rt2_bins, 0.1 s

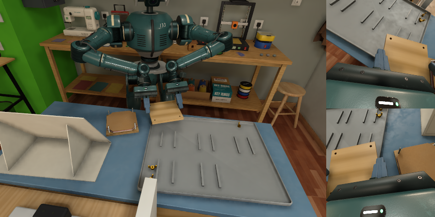R 528 -79 76, 75 1 -67, 4 -100 2, 0. L 520 86 82, 74 8 -66, 9 -100 -2, 0. Base. Camera 1249 -152 620, -79 16 -59, 18 98 3

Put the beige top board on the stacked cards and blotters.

0 125 126 128 128 128 141 255 118 125 128 129 127 141 254 128 128 128
